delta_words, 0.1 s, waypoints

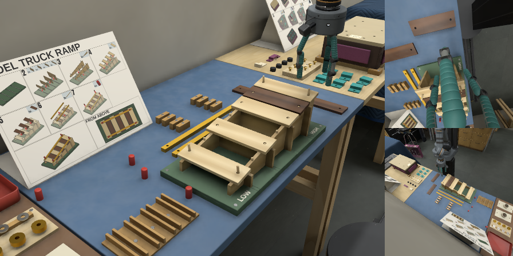R 371 434 1067, 5 100 6, 98 -3 -17, 87. Base. Camera 572, 0 50 87, 100 0 0

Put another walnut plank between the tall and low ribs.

R right 14 down 4 away 16 tipaway 2 tipright 2 B500500500
